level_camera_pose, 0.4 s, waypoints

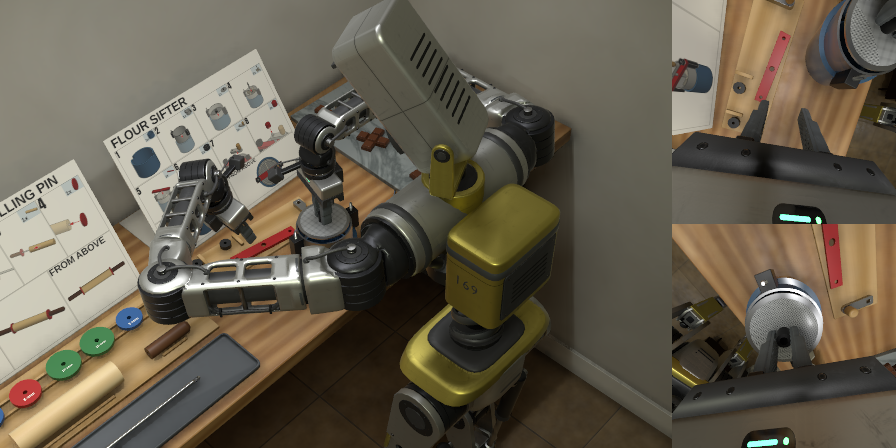R -101 1325 1349, 1 100 0, -48 0 88, 18. L -265 1337 1324, 24 94 25, 71 0 -70, 42. Base. Camera 1475, -4 71 71, 100 6 0
R475831587501600500452500588018 L434834581524594525571500430042 B500500500

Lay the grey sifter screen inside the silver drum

R475832587500600500452500588000 L434835581524594524571500429042
